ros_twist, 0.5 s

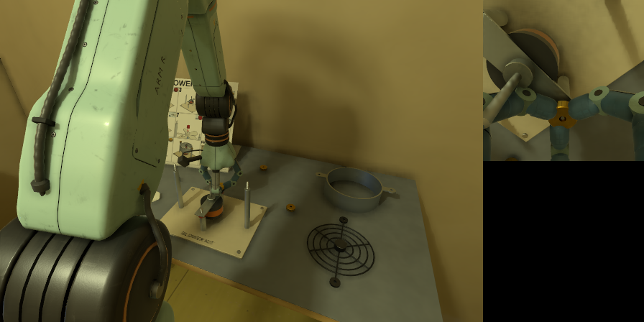R 411 100 62, -1 0 -100, 95 32 -1, 13, tips 0 -15 128, 12 6 128, -15 4 129. Base. Camera -113 -190 526, 78 34 -53, 39 -92 0

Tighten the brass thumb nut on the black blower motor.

twist: {linear: {x: -0.005, y: 0.000, z: -0.004}, angular: {x: 0.00, y: 0.00, z: 0.00}}
gripper: {position: 0.001}
thumb: {thumb_x: 0.000, thumb_y: 0.007, thumb_z: 0.007}
index: {index_x: -0.003, index_y: -0.005, index_z: 0.006}
middle: {middle_x: 0.014, middle_y: 0.006, middle_z: -0.001}
cmd_vel: {linear: {x: 0.000, y: 0.000}, angular: {z: 0.000}}
